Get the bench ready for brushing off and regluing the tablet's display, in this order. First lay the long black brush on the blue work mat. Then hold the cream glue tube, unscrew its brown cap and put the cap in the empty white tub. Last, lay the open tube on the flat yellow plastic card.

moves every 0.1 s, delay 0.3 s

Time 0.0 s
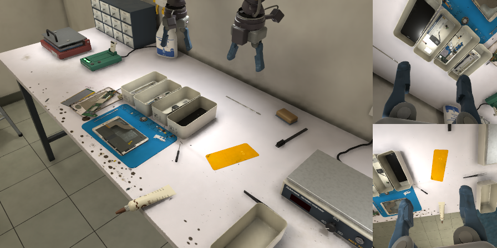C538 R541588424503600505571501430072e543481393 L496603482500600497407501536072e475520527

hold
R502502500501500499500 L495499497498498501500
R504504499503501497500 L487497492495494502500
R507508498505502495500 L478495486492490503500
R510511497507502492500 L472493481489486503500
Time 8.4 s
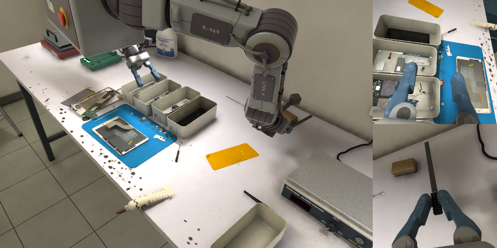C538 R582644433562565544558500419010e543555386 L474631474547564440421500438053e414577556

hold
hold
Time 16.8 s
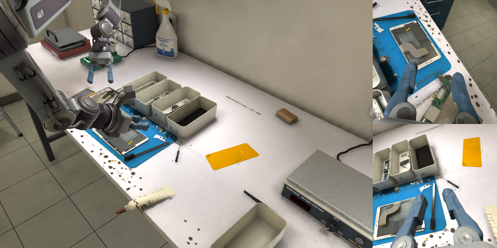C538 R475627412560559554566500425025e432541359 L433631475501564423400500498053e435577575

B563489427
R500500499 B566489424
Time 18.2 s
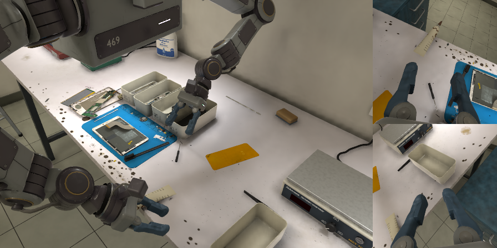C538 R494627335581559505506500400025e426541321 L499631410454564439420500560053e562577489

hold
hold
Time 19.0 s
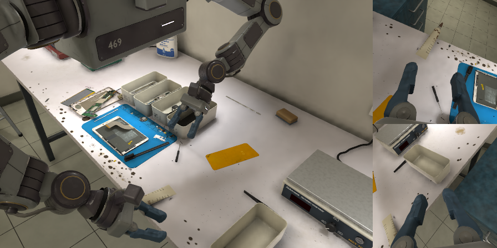C538 R493627333581559503504500400025e425541320 L499631408453564440421500562053e565577485

L470520459500510500500e485522444
L469521458500510500500e480520444
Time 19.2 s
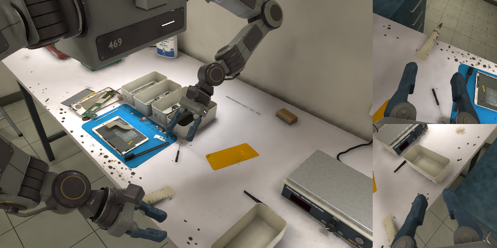C538 R493627333581559503504500400025e425541320 L497632406451564441423500564053e565579480

L469521458500510500500e476517446
L470522458500510500500e473513447
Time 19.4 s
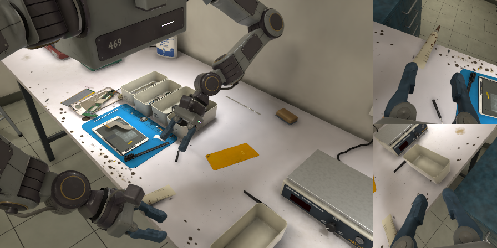C538 R493627333581559503504500400025e425541320 L493636399448564444427500568053e563583471

L473522461500510499500e471509452
L476523466500508499500
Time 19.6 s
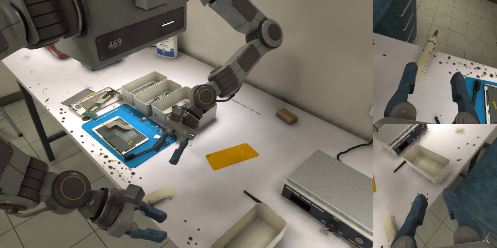C538 R493627333581559503504500400025e425541320 L487640391444564447431500573053e560587461

L483522476500506500500
L490521486
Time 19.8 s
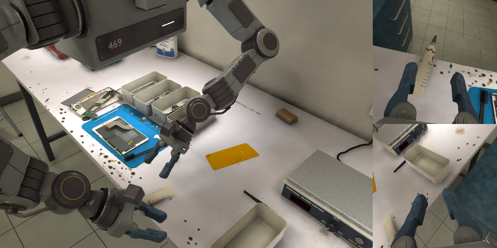C538 R493627333581559503504500400025e425541320 L482644384441564451436500577053e555589451

L496514495
hold
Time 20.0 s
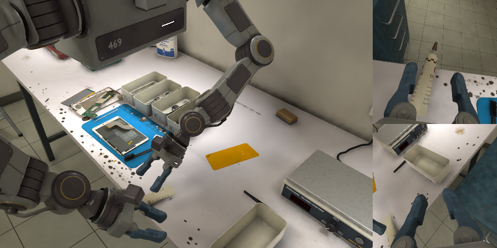C538 R493627333581559503504500400025e425541320 L476649376438564455441500581053e548591440

L500501500500500499500
hold
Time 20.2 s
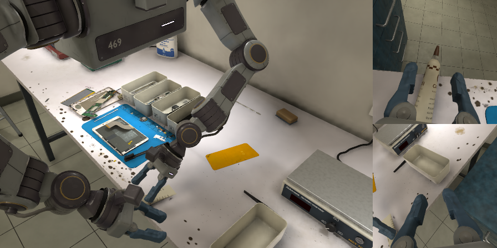C538 R493627333581559503504500400025e425541320 L475652374437564456443500582053e546592439

hold
L499509500500501500500
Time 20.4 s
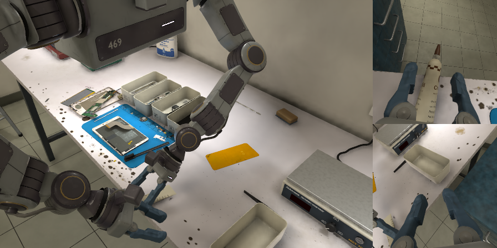C538 R493627333581559503504500400025e425541320 L474653373437564456443500582053e545592439

L498517499500502500492
L498522499
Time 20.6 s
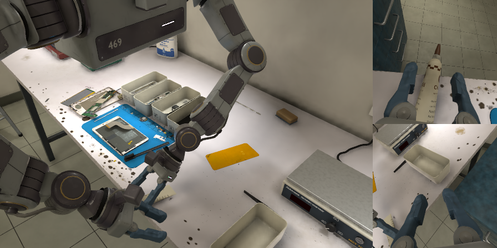C538 R493627333581559503504500400025e425541320 L474653373437564456443500582053e545592439

L499520500
L500513501
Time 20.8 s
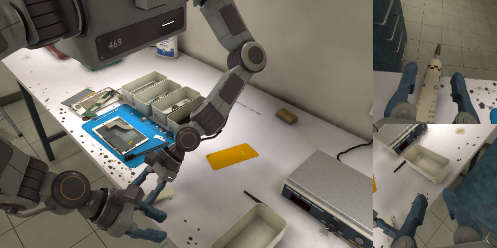C538 R493627333581559503504500400025e425541320 L474654373437564457443500582053e545592438

hold
L501502500
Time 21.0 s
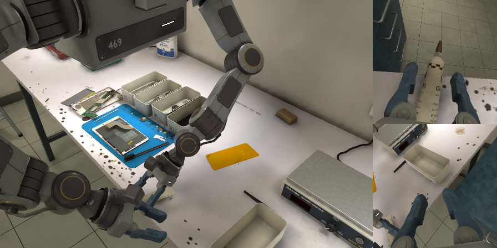C538 R493627333581559503504500400025e425541320 L474658373436564457444500583049e542593437

L500501500500500500480
hold
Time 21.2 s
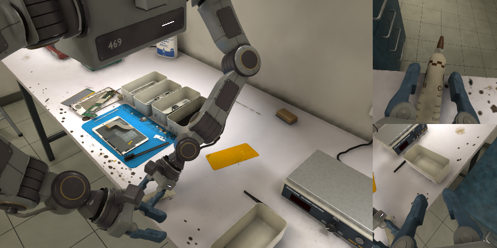C538 R493627333581559503504500400025e425541320 L474661373436564457445500583045e541594437

hold
hold
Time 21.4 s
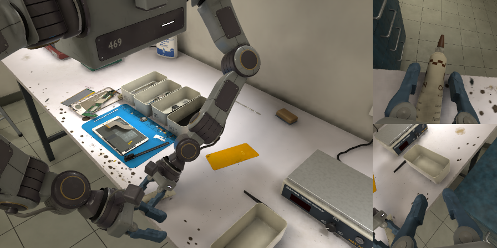C538 R493627333581559503504500400025e425541320 L474661373436564457444500583043e541594437

hold
hold
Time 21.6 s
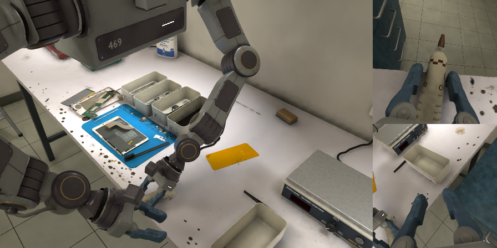C538 R493627333581559503504500400025e425541320 L474661373436564457445500583030e541594437

L500499500500500500495
hold
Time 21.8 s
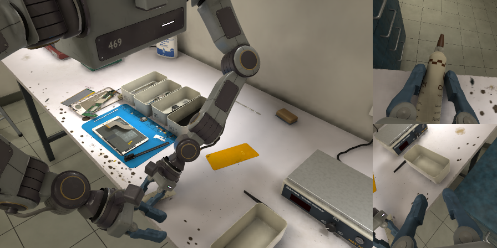C538 R493627333581559503504500400025e425541320 L474661373436564457445500583029e541594437

hold
hold
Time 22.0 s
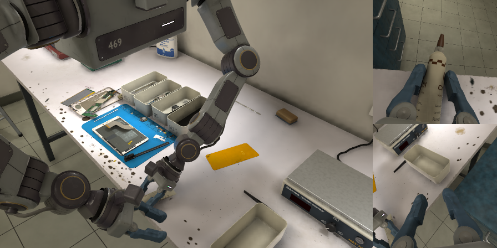C538 R493627333581559503504500400025e425541320 L474661373436564457445500583029e541594437

hold
hold
R506501510500495497500 L502485501
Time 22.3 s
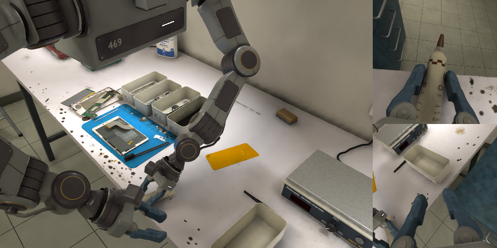C538 R493627333581559503504500400025e425541320 L474661373436564457445500583029e541594437

R513502521500490495500 L506470502499499500500
R520503532501485492500 L521461506495497499500
R524503537502482491500 L537461511490495499500e538488534
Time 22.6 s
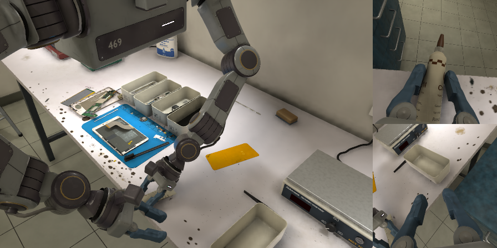C538 R493627333581559503504500400025e425541320 L474661373436564457445500583029e541594437

R525504540503480490500 L550469516486494498500e539488547
R525504541503479490500 L558477518484492496500e534487554
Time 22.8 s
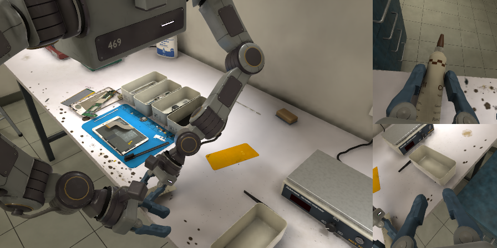C538 R495627337582556509511500401025e427542319 L475655374437564456444501583029e544593438

R524504541503480491500 L562484518484491495500e527486556
R524504540504480491500 L563487519484490494500
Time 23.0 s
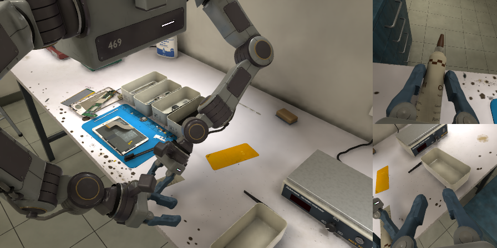C538 R501628346584550522525500403025e434548319 L485647377440561448440509580029e554589448

R524504541505480491500 L563488520484490492500
R524504541505480491500 L563489520484489491500
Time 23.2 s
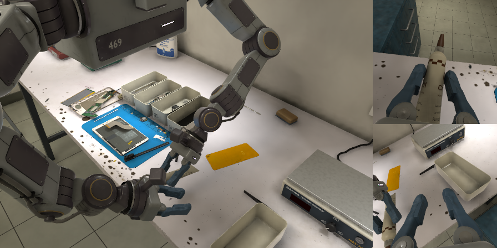C538 R505629353583544534538500407025e440551319 L496643380445557439437519575029e560587457

R523503539505480492500 L562489519484489490500
R521503537505481492500 L559490518486489490500
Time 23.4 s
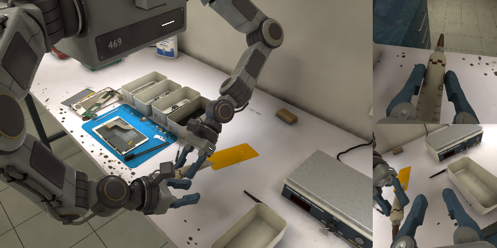C538 R509629359581540542546500411025e443553320 L504642383450554433434526571029e561585462

R517503531505484494500 L550491515488490490500
R513502524504488495500 L539493512491492492500
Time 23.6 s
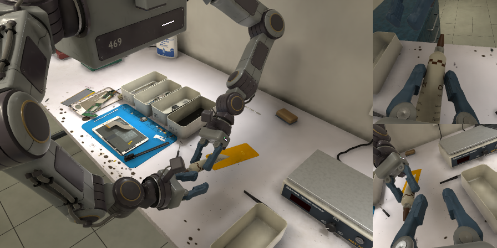C538 R513630366577534553557500418025e449557321 L515640386457551425431536563029e564582471

R508501513 L523496507
R503500505501497499500
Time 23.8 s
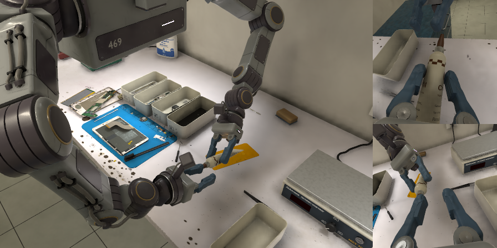C538 R517631373572529563566500425025e454561323 L526638389465546419430545556029e565579479

R501500501 L503500500499499499500
L500500500
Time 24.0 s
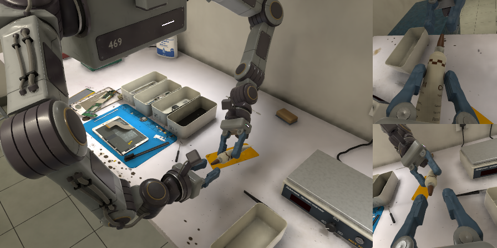C538 R519631377568525569571500430025e458564326 L532637392471544415430551550029e565577483

hold
hold
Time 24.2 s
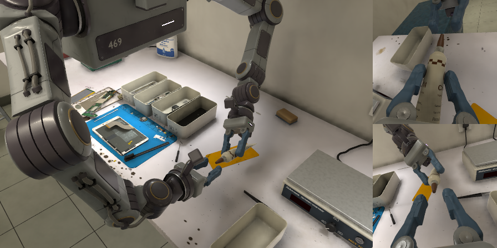C538 R520631378567524570572500431025e459565326 L533636392472543414430552549029e565576485

hold
R499500500
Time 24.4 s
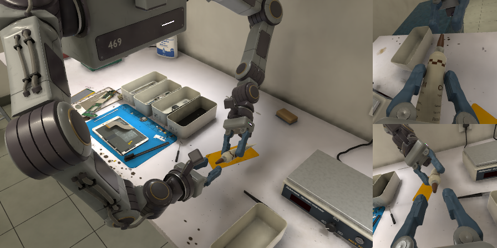C538 R519631378567524570572500431025e459565326 L533637392473543414430553548029e565576485

hold
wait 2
R501500501508503509500
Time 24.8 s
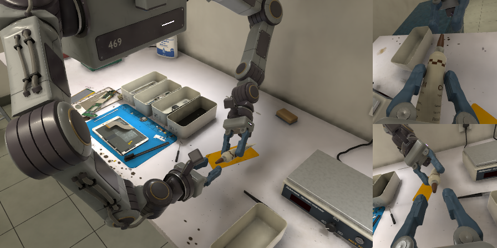C538 R519631378567524570572500431025e459565326 L533636392473543414430553548029e565576485

R503500503518507520500
R504501505527511530500
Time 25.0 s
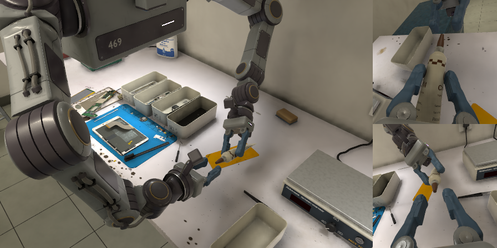C538 R519631378567524570572500431025e459565326 L533636392473543414430553548029e565576485

R505501506533513536500
R505501506536515539500
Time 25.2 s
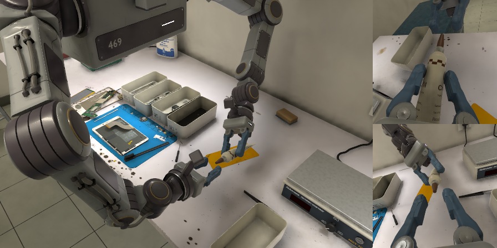C538 R520631378567525570569513429025e458565326 L533636392473543414430553548029e565576485

R506501506537515540497
R506501507537515540500
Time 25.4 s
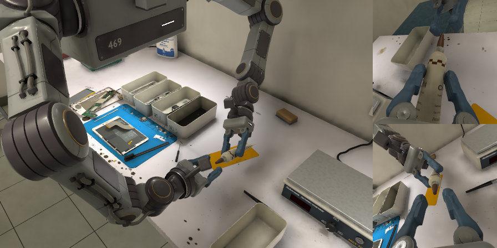C538 R520631379567526570561534428025e458565326 L533636392473543414430553548029e565576485

R507502507537515539500
R507503507536515538500
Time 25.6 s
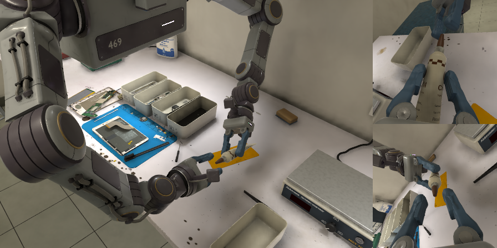C538 R522632380567526569537569438025e456567326 L533636392473543414430553548029e565576485

R507503506534514536500
R505502505528512529500
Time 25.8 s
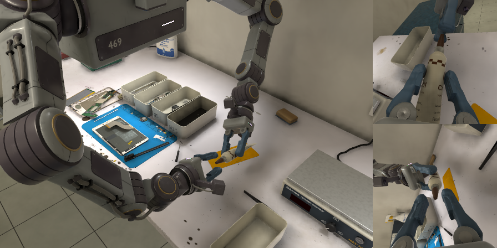C538 R522632381567527569519584449022e455567326 L533636392473543414430553548029e565576485

R504501504521509522484
R502501502512505513500
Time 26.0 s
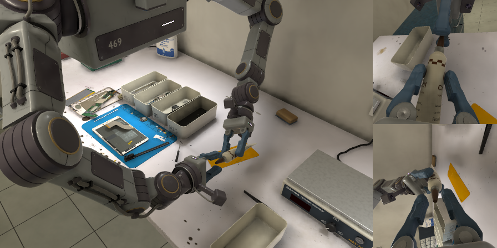C538 R524632383567527569494595469022e454569326 L533636392473543414430553548029e565576485

hold
R500500500
